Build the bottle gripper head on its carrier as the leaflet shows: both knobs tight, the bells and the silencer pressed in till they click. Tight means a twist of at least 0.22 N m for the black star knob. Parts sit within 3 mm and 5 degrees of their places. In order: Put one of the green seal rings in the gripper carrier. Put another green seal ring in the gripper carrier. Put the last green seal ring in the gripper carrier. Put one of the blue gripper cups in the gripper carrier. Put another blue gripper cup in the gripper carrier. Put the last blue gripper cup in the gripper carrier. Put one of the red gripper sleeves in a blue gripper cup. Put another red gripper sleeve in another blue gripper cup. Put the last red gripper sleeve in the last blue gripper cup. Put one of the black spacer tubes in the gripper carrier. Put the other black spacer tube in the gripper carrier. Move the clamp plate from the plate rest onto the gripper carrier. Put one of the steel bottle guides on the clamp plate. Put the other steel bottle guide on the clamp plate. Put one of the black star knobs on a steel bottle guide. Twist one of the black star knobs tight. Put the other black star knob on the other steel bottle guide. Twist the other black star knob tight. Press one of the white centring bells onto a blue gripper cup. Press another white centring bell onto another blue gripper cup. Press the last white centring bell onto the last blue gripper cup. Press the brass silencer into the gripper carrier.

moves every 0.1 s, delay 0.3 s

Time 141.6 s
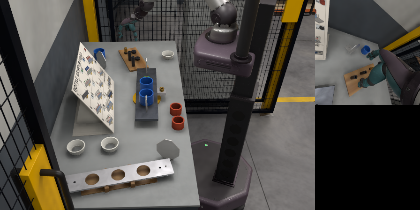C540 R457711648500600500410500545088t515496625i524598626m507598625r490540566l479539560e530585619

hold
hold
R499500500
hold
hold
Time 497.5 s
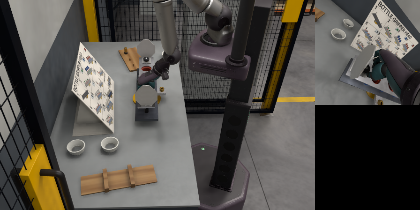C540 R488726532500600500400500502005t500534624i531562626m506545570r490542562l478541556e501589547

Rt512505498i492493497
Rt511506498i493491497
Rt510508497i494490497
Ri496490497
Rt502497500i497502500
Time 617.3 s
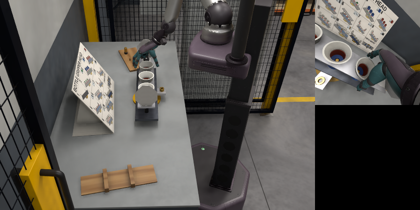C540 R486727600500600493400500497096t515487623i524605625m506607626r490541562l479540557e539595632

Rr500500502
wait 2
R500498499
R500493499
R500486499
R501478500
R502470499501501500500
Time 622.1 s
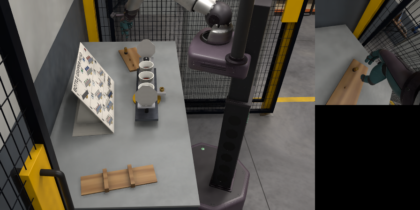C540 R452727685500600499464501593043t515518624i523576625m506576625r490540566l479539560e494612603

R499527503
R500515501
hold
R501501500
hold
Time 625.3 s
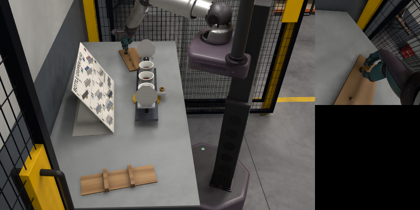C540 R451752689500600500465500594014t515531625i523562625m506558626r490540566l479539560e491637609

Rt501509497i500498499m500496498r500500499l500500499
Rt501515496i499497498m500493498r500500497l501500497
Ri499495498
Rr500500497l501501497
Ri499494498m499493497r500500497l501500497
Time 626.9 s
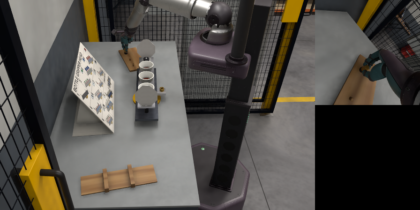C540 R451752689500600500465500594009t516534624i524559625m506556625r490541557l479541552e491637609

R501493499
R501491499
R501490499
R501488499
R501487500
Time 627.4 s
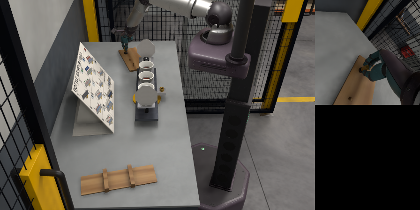C540 R451750689500600500465500594008t515535624i524560625m505555625r490542556l478542551e491636608

R502486500
R502485500
R502485499
R502489499
R501494499
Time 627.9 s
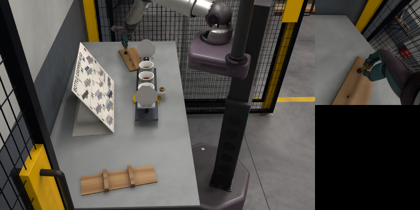C540 R451746689500600500465500594008t515535624i523560625m505555625r490543556l478542551e492632608

hold
Rt501519493r500501500
hold
hold
hold
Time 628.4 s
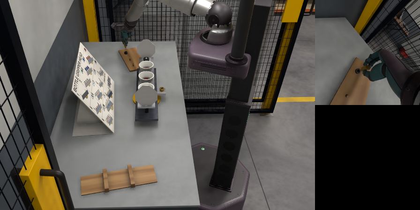C540 R451742689500600500465500594008t515535624i523560625m505555625r490543556l478542551e492628608

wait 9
R501492498t500519493i498488495
R501484497
R502472495
R503463494
R504454492500501500500
R505450489
R508448483
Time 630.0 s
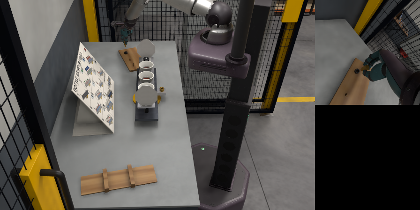C540 R451738688500600500465500594008t515535624i524560625m505555625r490543556l478542551e492624607

R511448478500502500500
R513451473500503500500
R512454470500503500500t500522491i497486495m500489494
R512455469499503499500
R513454468499504499500
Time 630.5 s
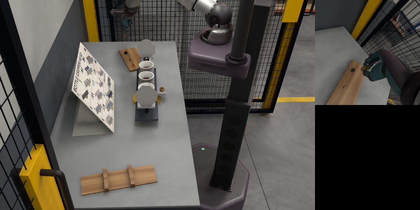C540 R453717683500600500466500594008t515535624i524560625m505555625r490543556l478542551e495606599

R515453467
R517455465500504500500
R518462462500504500500
R519470459500505500500
R521479455500505500500
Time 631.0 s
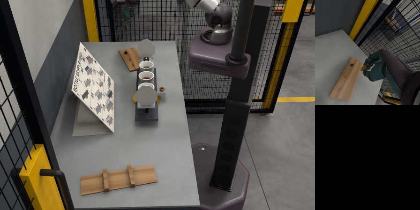C540 R458698670500600500471500596008t515535624i523560625m505555625r490543556l478542551e500590583

R523485451500506499500
R526489449499506499500
R526490448499506499500
R526489448500506500500
R526490448500505500500
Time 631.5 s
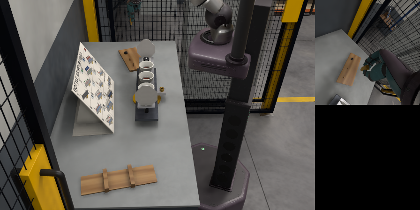C540 R467685652499600500477499597008t515535624i523560625m505555625r490543556l478542551e506579563

R527492449500506500500
R528496450499506500500
R528502451499506500500
R528507452499506500500
R528512453499506500500
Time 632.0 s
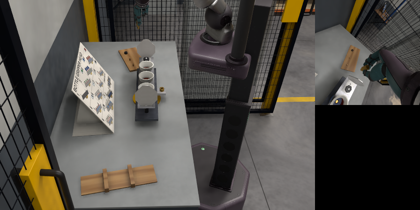C540 R477681630499600500486500599008t515535624i523560625m505555625r490543556l478542551e516576540

R528515455499507500500
R528517456499507500500
R527518457499507501500
R527519458499506501500
R527520458499506501500
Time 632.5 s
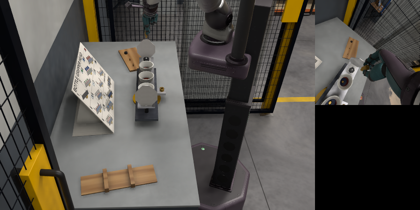C540 R489684609499600499495501600008t515535624i523560625m505555625r490543556l478542551e527579520

R525524460499505500500
R522529462
R519536465
R517541468500501500500
R515544471
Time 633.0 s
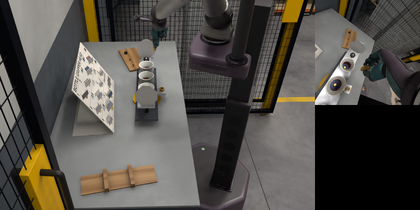C540 R500693591497600499504501600008t514535624i523560625m506555625r490543556l478542551e538586505

R513546475
R508549482
R502552489t501521492i498485494
R499551496
R498547500
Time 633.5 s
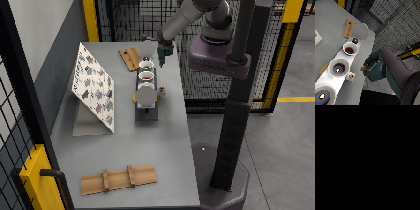C540 R507710577497600500506501600008t514535624i523560625m506555625r490543556l478542551e541597495

R499537501
R500527501
R501515500
R501507500499500500500
hold
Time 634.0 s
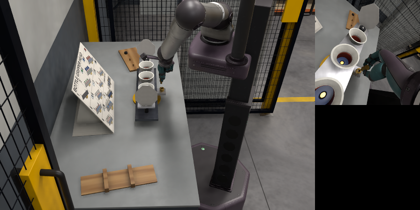C540 R507731574497600499506501600007t514535624i524559625m506555625r490543556l478542551e527612493

hold
hold
hold
hold
R501499502
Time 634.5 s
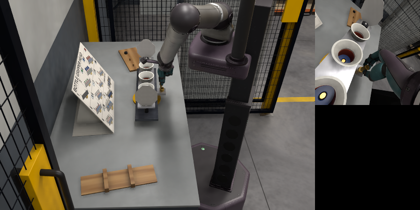C540 R507735574498600498506502600007t514535624i524559625m506555625r490543556l478542551e524614494

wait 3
R500501501501500499500
R500502501502500498500
R501502500503500498500
R501502499503500498500t502521493i497485494
R501502499503500497500
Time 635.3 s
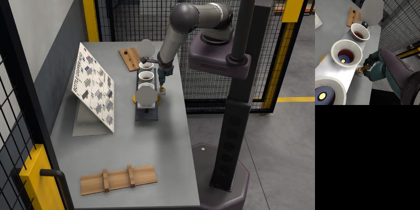C540 R507735574498600498506502600007t514535624i524559625m506555625r490543556l478542551e524614494

R500502501503500497500
hold
R501501501
Rt503522492i497485494
hold
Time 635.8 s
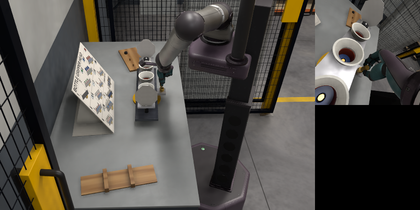C540 R507736574502600503506497600008t514534624i524559625m506554625r490543556l478542551e528620489

hold
Rt503519493i497487495m500491495
Rt502514495i497488496m500492496
Rm500493496
R502500501t501515495
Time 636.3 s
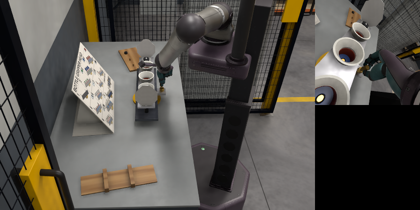C540 R507736574503600504506496600008t514534624i524559625m506554625r490543556l478542551e529621489

Ri498489495
R502501501
hold
R501502501
R501502500
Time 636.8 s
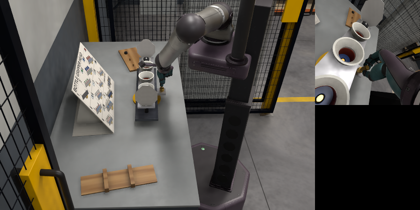C540 R507736574503600504506496600008t515533624i523559625m506554624r490543556l478542551e529621489

R501503500
hold
R501502501
R501503501t501519494i498488496
Rt501521492i498487495m500492496
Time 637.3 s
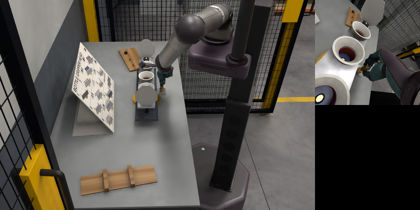C540 R507737574503600504506496600008t515533624i523559625m506554624r490543556l478542551e529622489

R501500501t502523491i498485494m499491495
Rm499491495
hold
hold
hold
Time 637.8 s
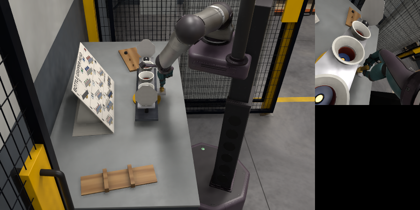C540 R507737574503600504506496600008t515534624i523559625m506554624r490543556l478542551e528622489

hold
Rt501518494i497487495m500492496
Rt501514496i497488496m500494497
R501501501t501515495
Rt501518494i498487495m500493497
Rt502521492i498486494m500492496
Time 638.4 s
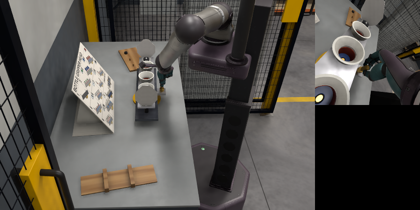C540 R507737574503600504506496600007t515534624i524559625m506554624r490543556l478542551e528622489

R500502501t502523491i498485494m500491495
hold
R500500500
R501500500
R501500501
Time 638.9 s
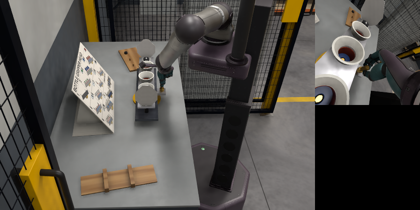C540 R507737574503600504506496600008t515534624i524559625m506554624r490543556l478542551e528622489

R500499500
hold
R501500500
hold
R502502501
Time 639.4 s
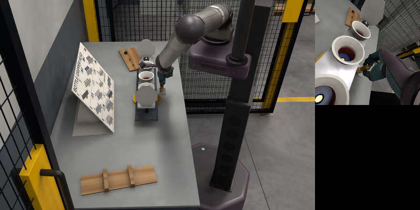C540 R507737574503600504506496600008t515534624i525559625m507554624r490543556l478542551e528622489

hold
R501502501
R501502500
R500501500t503523491i496485493m499491495
R499500501
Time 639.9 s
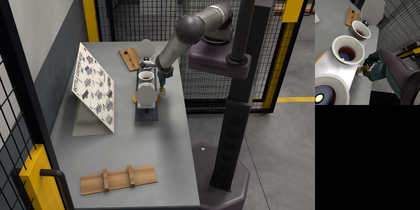C540 R508737574503600504506496600007t515534624i525559625m507554624r490543556l478542551e528622489

hold
R499499501
R500499502
R500500503
hold
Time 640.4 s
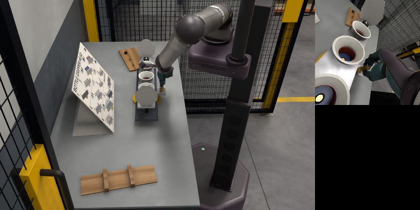C540 R507737574503600504506496600008t515534624i523559625m507554624r490543556l478542551e528622489

R501501502
R501502501
hold
hold
R501502500
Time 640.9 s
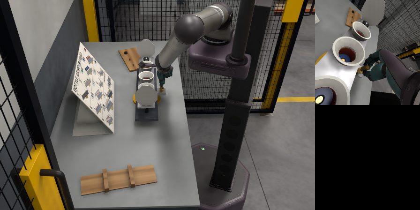C540 R507737574503600504506496600008t515534624i523559625m507554624r490543556l478542551e528622489

hold
hold
hold
hold
R501501500
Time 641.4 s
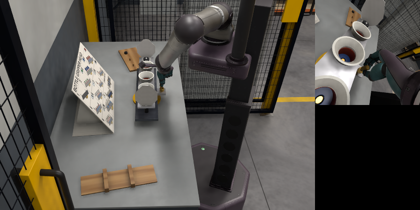C540 R507738574503600504506496600008t515534624i523559624m507554624r490543556l478542551e528622489

R502500501
hold
R501501501
R501501501
R501502501
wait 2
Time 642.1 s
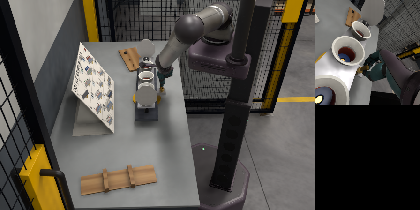C540 R507738574503600504506496600008t515534624i523559624m507554624r490543556l478542551e528622489

R502500500
hold
R502501500
R501502501
hold
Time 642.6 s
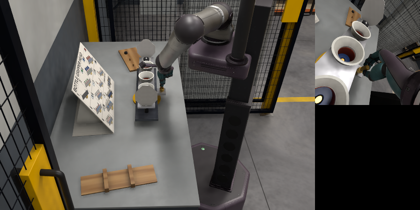C540 R507738574502600504506496600008t515534624i523559624m507554624r490543556l478542551e528622489

R501503500
R501502500
R501500499
hold
R501501500
